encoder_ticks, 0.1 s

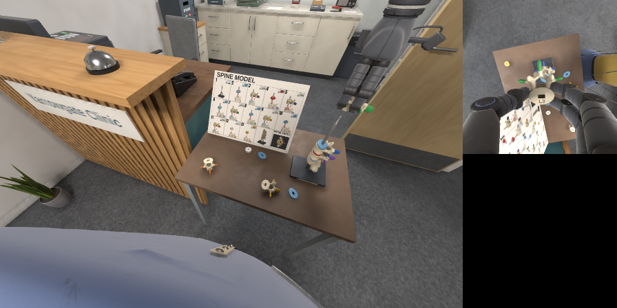R joints 146 25 -124 117 -66 42 4, 623 -106 334, -1 -5 -100, -98 18 0, 35, tips 0 -29 176, 15 28 178, -15 28 178. Torso joints 524. Base. Camera 124 28 574, 57 27 -78, 43 -90 0
3714,2334,641,3375,1296,2527,2096,35,0,-29,176,15,28,178,-15,28,178,524,0,0,2048

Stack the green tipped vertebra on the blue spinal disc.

3717,2342,651,3402,1306,2521,2062,20,0,-18,173,15,20,175,-15,19,176,524,0,0,2048
